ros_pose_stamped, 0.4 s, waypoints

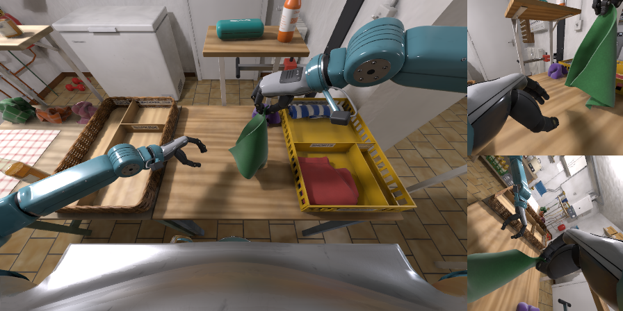R 453 -83 298, 30 12 -95, 25 95 20, 0, tips 17 40 123, 21 54 124, 5 56 125. L 425 120 108, -4 -66 -75, -96 23 -14, 42, tips 15 -18 124, 21 -75 125, 4 -76 125. Base. Head 0 57. Camera 127 0 581, 54 0 -84, 0 -100 0
right_pose: {position: {x: 0.4535, y: -0.0826, z: 0.2983}, orientation: {x: 0.141, y: 0.976, z: 0.081, w: 0.144}}
right_gripper: {position: 0.0000}
right_thumb: {thumb_x: 0.0173, thumb_y: 0.0404, thumb_z: 0.1229}
right_index: {index_x: 0.0213, index_y: 0.0537, index_z: 0.1244}
right_middle: {middle_x: 0.0045, middle_y: 0.0558, middle_z: 0.1246}
left_pose: {position: {x: 0.4245, y: 0.1198, z: 0.1079}, orientation: {x: 0.563, y: -0.748, z: 0.266, w: 0.230}}
left_gripper: {position: 0.0422}
left_thumb: {thumb_x: 0.0146, thumb_y: -0.0183, thumb_z: 0.1240}
left_index: {index_x: 0.0212, index_y: -0.0755, index_z: 0.1250}
left_middle: {middle_x: 0.0037, middle_y: -0.0756, middle_z: 0.1253}
base: {forward: 0.0000, left: 0.0000, turn_left: 0.000}
head: {pan: 0.001, tilt: 1.000}

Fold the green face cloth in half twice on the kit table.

right_pose: {position: {x: 0.4527, y: -0.0826, z: 0.2978}, orientation: {x: 0.142, y: 0.976, z: 0.082, w: 0.144}}
right_thumb: {thumb_x: 0.0174, thumb_y: 0.0542, thumb_z: 0.1172}
right_index: {index_x: 0.0204, index_y: 0.0441, index_z: 0.1204}
right_middle: {middle_x: 0.0041, middle_y: 0.0520, middle_z: 0.1224}
left_pose: {position: {x: 0.4242, y: 0.1199, z: 0.1077}, orientation: {x: 0.562, y: -0.748, z: 0.267, w: 0.231}}
left_gripper: {position: 0.0420}
left_thumb: {thumb_x: 0.0147, thumb_y: -0.0181, thumb_z: 0.1240}
left_index: {index_x: 0.0212, index_y: -0.0756, index_z: 0.1250}
base: {forward: 0.0000, left: -0.0001, turn_left: 0.000}
